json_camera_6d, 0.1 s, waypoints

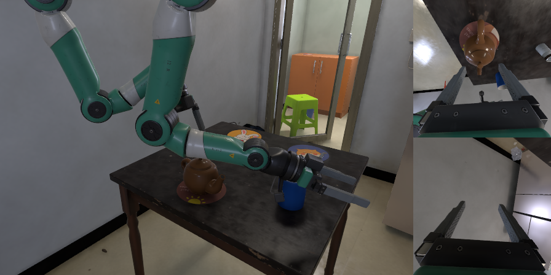R 341 121 629, 94 34 -3, 17 -39 91, 80. L -37 10 846, 34 94 8, 66 -30 69, 78. Base. Camera 1245, 0 -92 -39
{"right": {"position": [0.341, 0.121, 0.629], "rotation": [-0.300, 0.857, 0.420, 0.168, -0.386, 0.907], "gripper": 0.080}, "left": {"position": [-0.037, 0.010, 0.846], "rotation": [-0.667, 0.177, 0.723, 0.664, -0.299, 0.686], "gripper": 0.078}, "base": [0.000, 0.000, 0.000]}

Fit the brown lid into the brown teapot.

{"right": {"position": [0.341, 0.121, 0.629], "rotation": [-0.296, 0.860, 0.416, 0.161, -0.385, 0.909], "gripper": 0.080}, "left": {"position": [-0.043, -0.010, 0.874], "rotation": [-0.735, 0.224, 0.640, 0.562, -0.327, 0.760], "gripper": 0.080}, "base": [0.000, -0.001, 0.001]}
